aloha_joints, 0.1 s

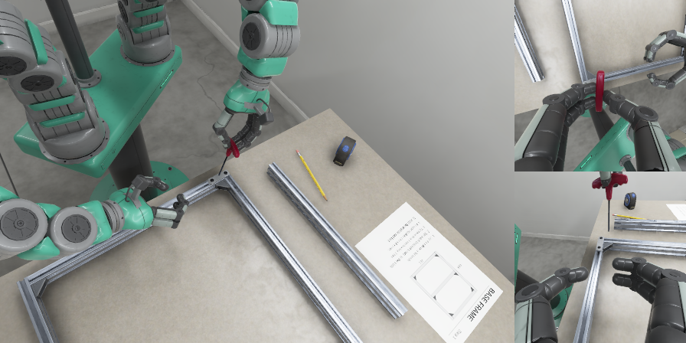R joints 46 6 20 28 16 25 -34, 435 -353 119, 37 78 -50, 90 -43 0, 30, tips 0 -24 129, 12 23 131, -12 23 130. L joints -37 11 2 13 15 30 78, 516 -227 189, -13 -31 -94, -71 -63 30, 4, tips 0 10 145, 12 -11 146, -12 -11 146. Camera 652 -673 786, -9 55 -83, 94 31 11
[-0.649, 0.201, 0.043, 0.224, 0.260, 0.525, 1.356, 0.03, 0.000, 0.010, 0.145, 0.012, -0.011, 0.146, -0.012, -0.011, 0.146, 0.802, 0.113, 0.342, 0.492, 0.279, 0.437, -0.587, 0.24, 0.000, -0.024, 0.129, 0.012, 0.023, 0.131, -0.012, 0.023, 0.130]

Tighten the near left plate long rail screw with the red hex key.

[-0.641, 0.202, -0.007, 0.218, 0.210, 0.534, 1.248, 0.00, 0.000, -0.019, 0.127, 0.012, 0.014, 0.133, -0.012, 0.013, 0.134, 0.800, 0.113, 0.340, 0.491, 0.280, 0.437, -0.585, 0.24, 0.000, -0.024, 0.129, 0.012, 0.023, 0.131, -0.012, 0.023, 0.130]
